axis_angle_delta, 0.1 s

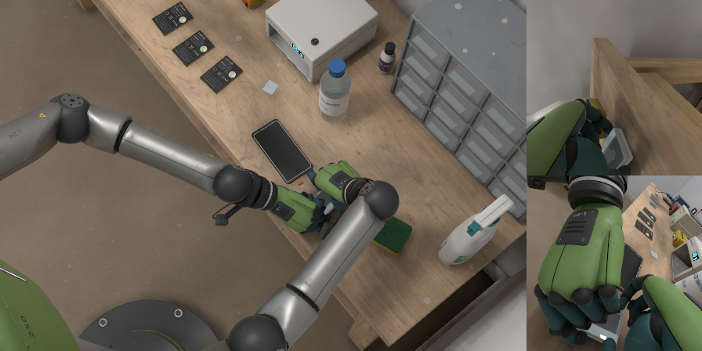R 652 -62 826, 1 0 -100, -3 100 0, 25, tips 17 19 107, 17 74 108, 6 45 63, -10 43 55, -22 42 51. L 621 -62 814, 71 -1 -70, 1 100 0, 25, tips 14 -20 124, 15 -75 125, 6 -45 63, -10 -43 56, -22 -42 51. Camera 342 -357 2104, 17 31 -94, 79 -61 -6

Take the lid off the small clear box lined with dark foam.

right position: 0.1 -0.1 0.1; gripper: 1.0; thumb: -0.1 0.4 -0.1; index: 0.1 -0.5 -0.2; middle: 0.0 0.0 0.0; ring: 0.0 0.0 0.1; little: 0.0 0.0 0.0
left position: -0.1 0.0 -0.1; rotation: 0.45 0.89 0.06 0.2; gripper: 1.0; thumb: 0.3 -0.8 -0.1; index: 0.1 0.9 -0.1; middle: 0.0 0.0 0.0; ring: 0.0 0.0 0.0; little: 0.0 0.0 0.0
